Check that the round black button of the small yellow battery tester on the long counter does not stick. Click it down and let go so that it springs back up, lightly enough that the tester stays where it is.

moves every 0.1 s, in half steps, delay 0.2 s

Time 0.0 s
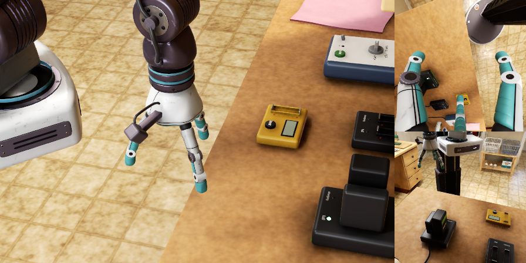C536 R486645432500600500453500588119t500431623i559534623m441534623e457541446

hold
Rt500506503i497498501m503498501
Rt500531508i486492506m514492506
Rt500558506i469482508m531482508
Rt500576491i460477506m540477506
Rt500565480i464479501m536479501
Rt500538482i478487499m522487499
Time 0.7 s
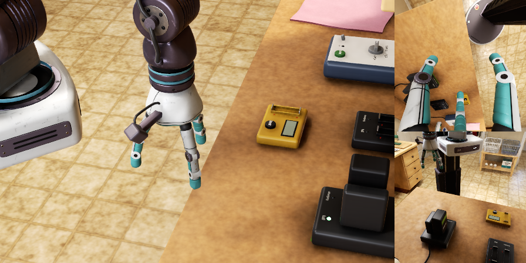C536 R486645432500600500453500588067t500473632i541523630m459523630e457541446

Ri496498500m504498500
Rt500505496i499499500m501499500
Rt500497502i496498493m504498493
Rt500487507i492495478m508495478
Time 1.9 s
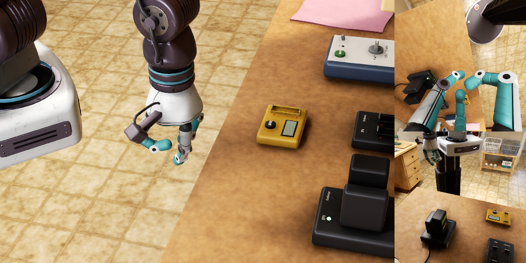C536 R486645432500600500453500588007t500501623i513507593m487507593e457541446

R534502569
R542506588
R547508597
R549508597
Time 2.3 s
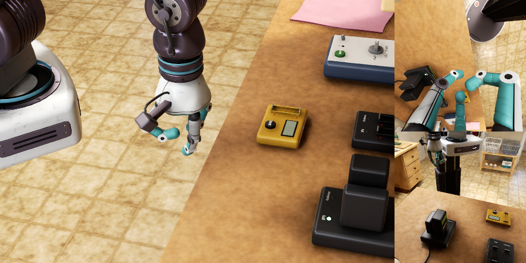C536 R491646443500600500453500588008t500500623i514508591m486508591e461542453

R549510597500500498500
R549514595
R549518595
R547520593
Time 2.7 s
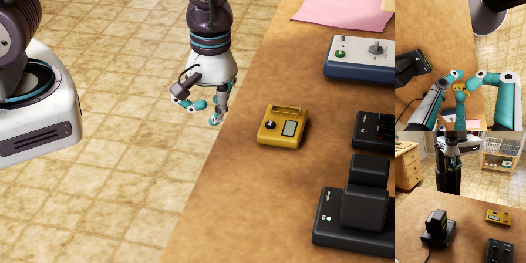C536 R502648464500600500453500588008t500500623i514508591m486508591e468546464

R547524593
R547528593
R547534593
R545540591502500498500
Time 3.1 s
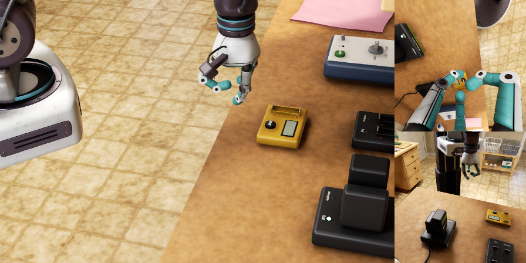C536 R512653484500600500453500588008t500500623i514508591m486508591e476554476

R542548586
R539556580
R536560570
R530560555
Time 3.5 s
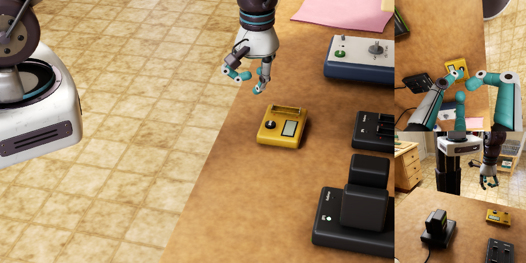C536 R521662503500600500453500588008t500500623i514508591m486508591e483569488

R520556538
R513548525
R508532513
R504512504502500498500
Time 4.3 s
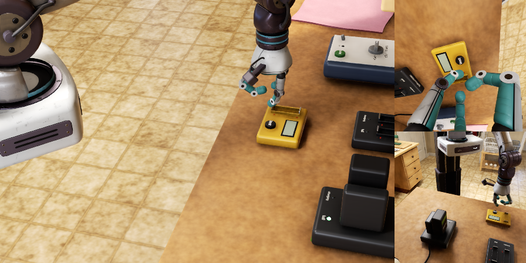C536 R528678516501600500453500588008t500500623i514508591m486508591e487585495

R502536498502500498500
R504542498
R502532498
R500522496
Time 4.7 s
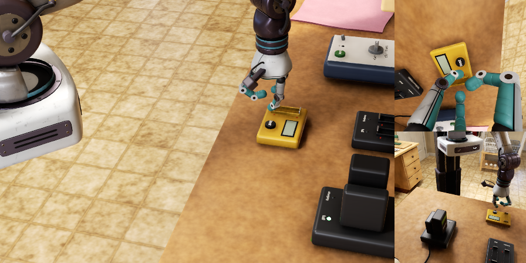C536 R528683516502600501453500588008t500500623i514508591m486508591e488590495

R500518496
R500514498
R500512498
R500508498
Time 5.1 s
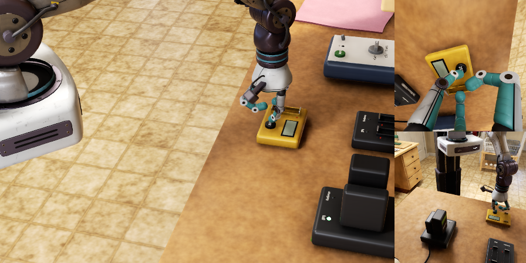C536 R528688516502600501453500588008t500500623i514508591m486508591e489593495

hold
R498502498
hold
hold
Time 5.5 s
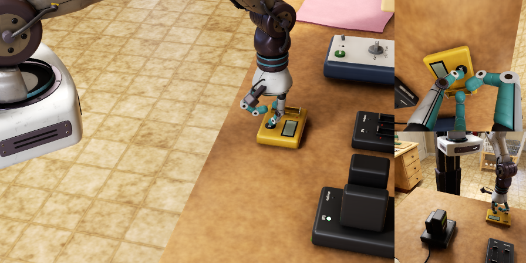C536 R528689516502600501453500588008t500501623i514508591m486508591e489594495

R498490498
R498470498t500498501
R498444496
R493422495t500500501
R489406491
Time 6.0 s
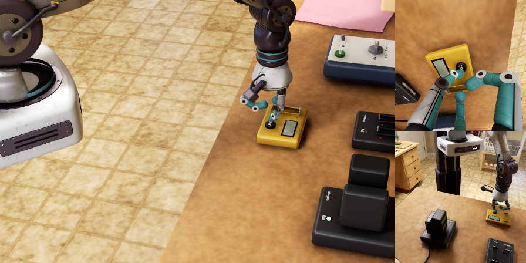C536 R528683516502600501453500588008t500499623i514508591m486508591e488589495

R483398488t500501500
R478408486
R478426486498500502500
R483452490
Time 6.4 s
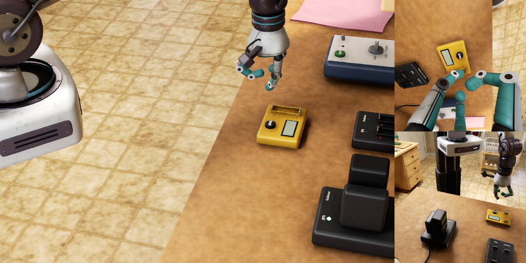C536 R525663514503600501453500588008t500500624i514508591m486508591e482571492

hold
hold
hold
R500498496
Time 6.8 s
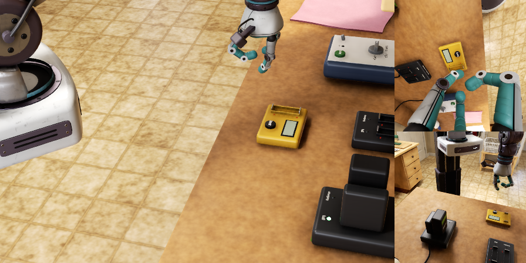C536 R523657513502600501453500588008t500500624i514508591m486508591e480567491

R500498496
hold
R499498494
hold
hold
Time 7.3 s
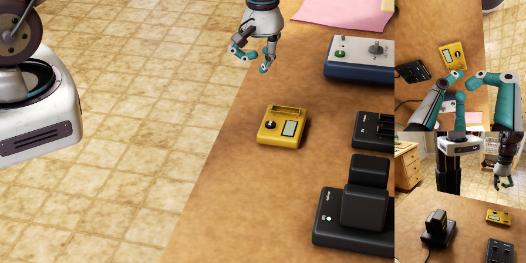C536 R523657513501600501453500588008t500500624i514508591m486508591e480567491

R498498496
hold
hold
hold
hold
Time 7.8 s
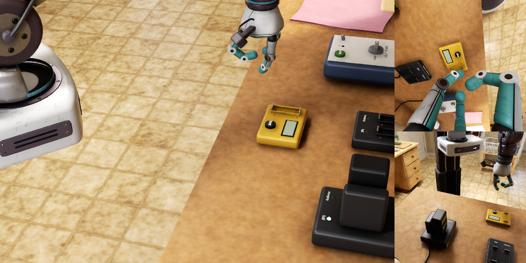C536 R523656513501600501453500588008t500500624i514508591m486508591e480566491

hold
hold
hold
hold
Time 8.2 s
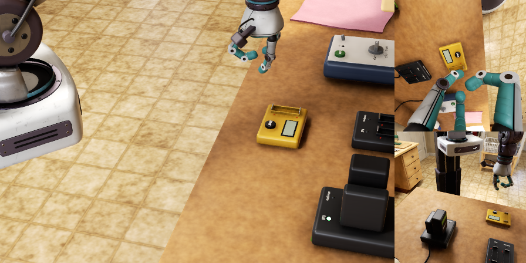C536 R523656513501600501453500588008t500500624i514508591m486508591e480566491

hold
hold
hold
hold
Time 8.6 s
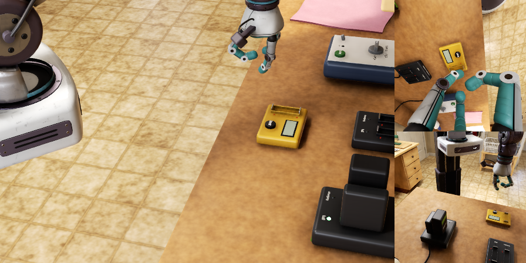C536 R523656513501600501453500588008t500500624i514508591m486508591e480566491

done
